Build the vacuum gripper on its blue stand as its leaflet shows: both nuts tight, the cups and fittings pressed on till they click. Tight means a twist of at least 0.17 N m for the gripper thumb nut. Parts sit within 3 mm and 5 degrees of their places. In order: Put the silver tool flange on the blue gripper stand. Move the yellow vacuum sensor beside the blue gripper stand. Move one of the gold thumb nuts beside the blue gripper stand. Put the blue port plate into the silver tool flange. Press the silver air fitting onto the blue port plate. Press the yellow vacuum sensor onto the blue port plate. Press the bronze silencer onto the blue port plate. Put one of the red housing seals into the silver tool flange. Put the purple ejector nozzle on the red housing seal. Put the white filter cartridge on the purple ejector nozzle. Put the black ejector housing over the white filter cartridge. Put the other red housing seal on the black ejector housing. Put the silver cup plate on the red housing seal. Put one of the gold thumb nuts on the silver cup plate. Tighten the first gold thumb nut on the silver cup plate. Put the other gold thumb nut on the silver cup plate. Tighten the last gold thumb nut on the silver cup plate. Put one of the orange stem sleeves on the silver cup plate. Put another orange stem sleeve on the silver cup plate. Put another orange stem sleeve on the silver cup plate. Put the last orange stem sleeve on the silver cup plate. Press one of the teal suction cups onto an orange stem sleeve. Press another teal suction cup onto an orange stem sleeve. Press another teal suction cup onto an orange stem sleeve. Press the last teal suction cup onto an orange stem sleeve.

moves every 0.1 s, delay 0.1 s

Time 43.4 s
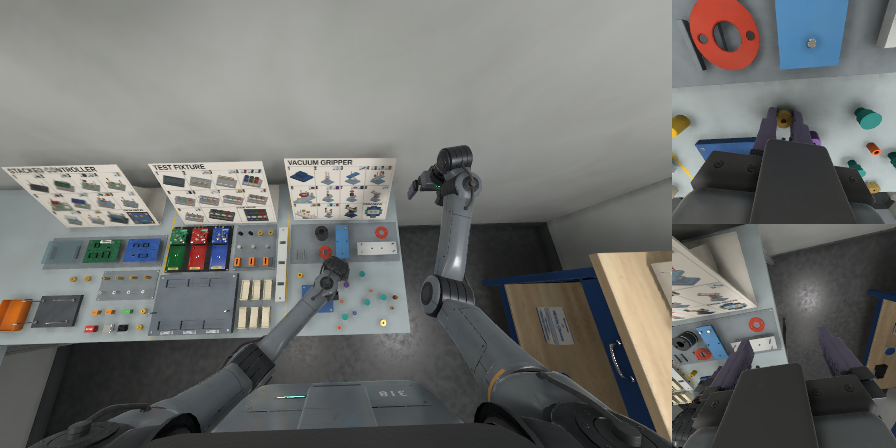C571 R578688340500600500600500502094e563644252 L498748276500600501597500478023e448654211

L500501500500500500515
L500501500500500500513
hold
hold
hold
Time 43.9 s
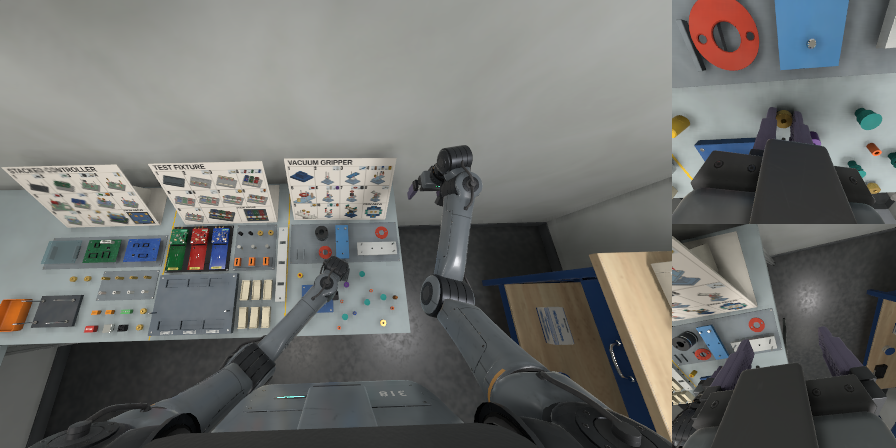C571 R578688340500600500600500502094e563644252 L498748276500600501597500478031e448654211

hold
hold
hold
Re498498503
hold
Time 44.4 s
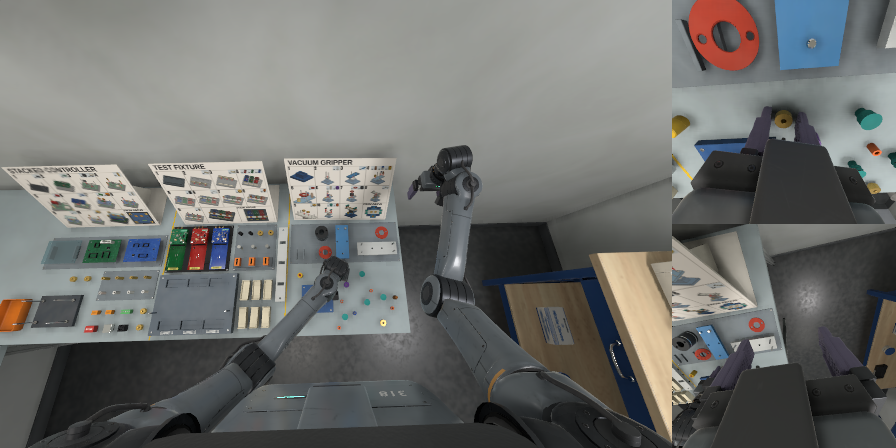C571 R578688340500600500600500502094e563644252 L498748276500600501597500478036e448654211

Re497497506
R498498499500500500477 L500495500
R493494497 L500487500
R483496493 L495480499
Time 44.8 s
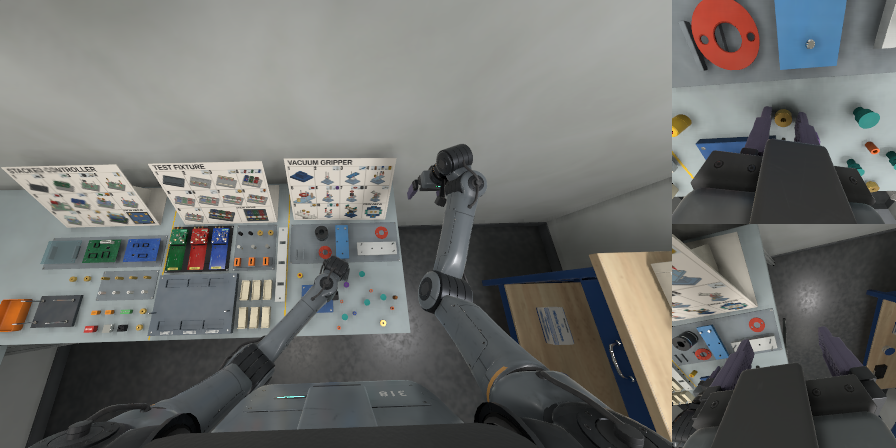C571 R576686340500600500600500502093e561643253 L498745276500600501597500478036e447654211

R473503491 L488476499500499500500
R464511488 L477474498500497500500
R459517484 L467473497500496500500
R458521483 L458474497500496500500
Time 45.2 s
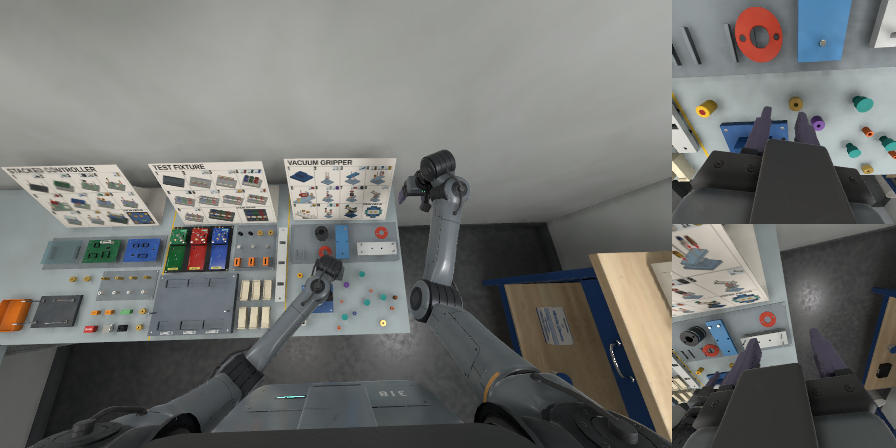C571 R562690334500600500600500502071e556646247 L489733275500600501598500481036e439655203

R458524484 L454475498499496501500
R460525484 L453477499499496501500
R462527483 L453480499500496500500
R461528483 L452482497500496500500
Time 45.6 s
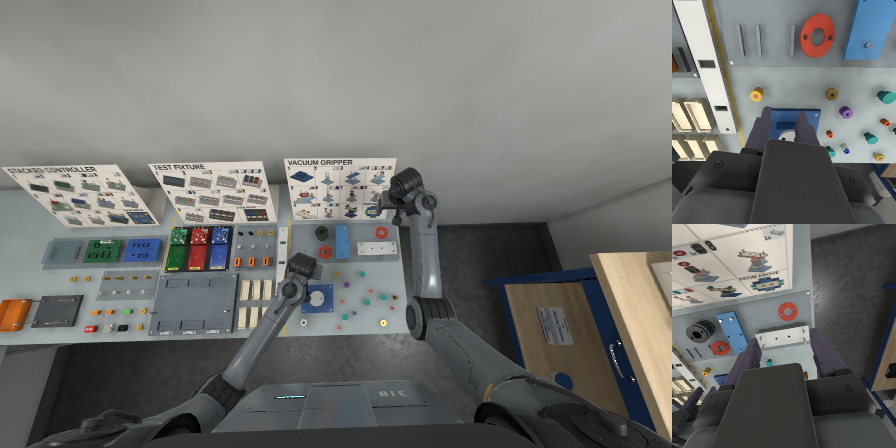C571 R544702327500600500600500502071e554650239 L469723274500600501599500487036e432653193

R460529483 L452483498500496500500
R461528484 L451484499500496501500
R464528485 L451485499500496501500
R465529486 L450486498500496500500
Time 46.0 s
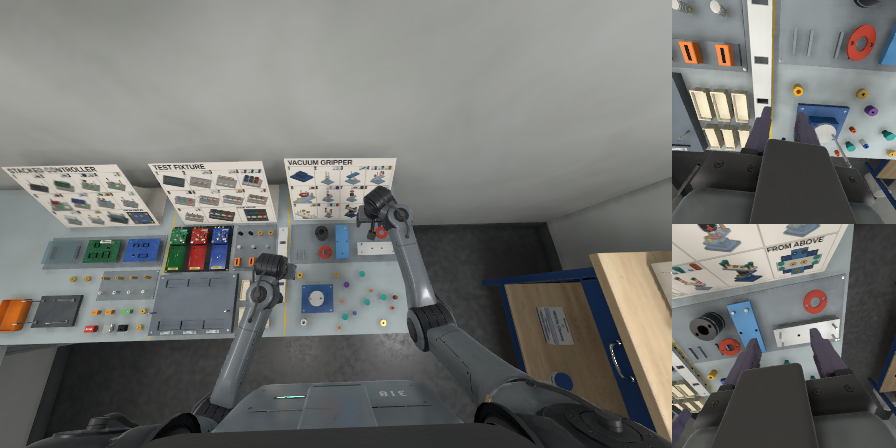C571 R526714320500600500600500502071e555651236 L447716273500600501600500493036e434651184

R464531487e500498506 L450487498500496500500
R466532487e498497509 L450488498500496501500
R470532488 L449489499500496501500
R475529490 L452493498499496501500
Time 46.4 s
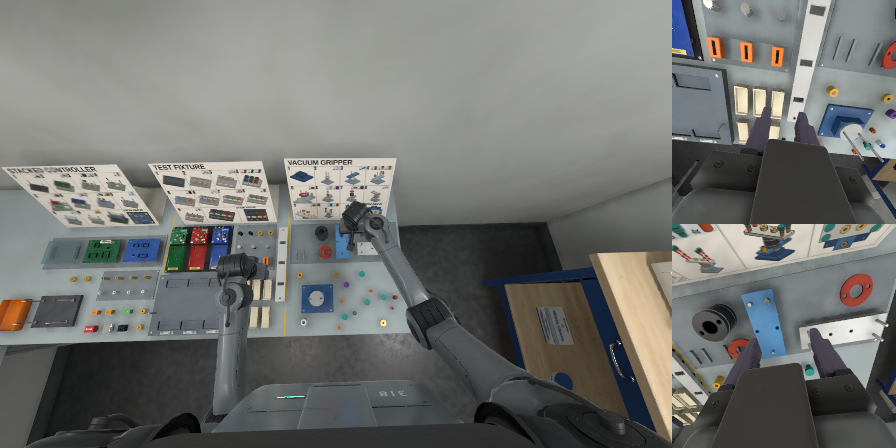C571 R512729314500600500600500502071e554649239 L424710272500600501600500499036e443651183

R481526493 L459497498500497500500
R488521496 L470503499500498500500
R496516498 L482508499500498501500
R500510500 L491508500
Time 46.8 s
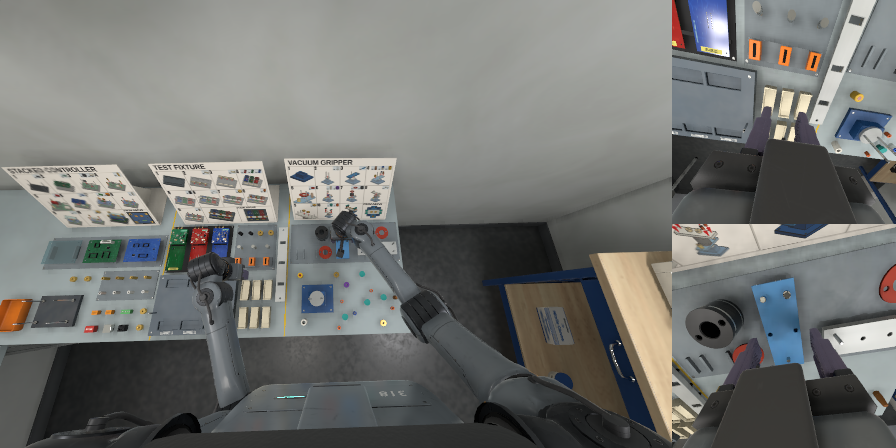C571 R506739312500600500600500502071e551648242 L410712271500600500600500503036e446652188

hold
L499501501
R500500500
hold
